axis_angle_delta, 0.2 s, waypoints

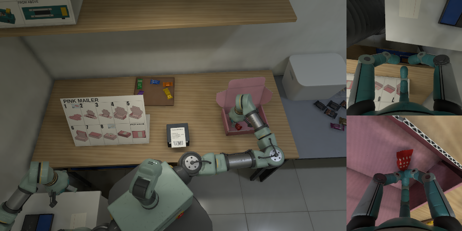R 116 -631 25, 7 -5 -100, 54 84 0, 0, tips 0 -6 144, 8 3 144, -2 4 143. L 339 252 161, 0 0 -100, -1 100 0, 21, tips 0 18 132, 16 -10 133, -16 -9 133. Base. Camera -172 3 1192, 41 -29 -86, -64 -77 -4

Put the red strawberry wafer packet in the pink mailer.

right position: -0.1 0.0 0.1; thumb: 0.0 0.1 -0.2; index: -0.8 -0.2 -0.6; middle: 0.2 -0.4 -0.4
left position: 0.0 0.0 0.0; rotation: 0.12 -0.99 0.00 0.1; gripper: 2.0; thumb: 0.0 -0.1 0.0; index: 0.0 0.0 0.0; middle: -0.1 0.0 0.0
base: 0.0 0.0 0.0
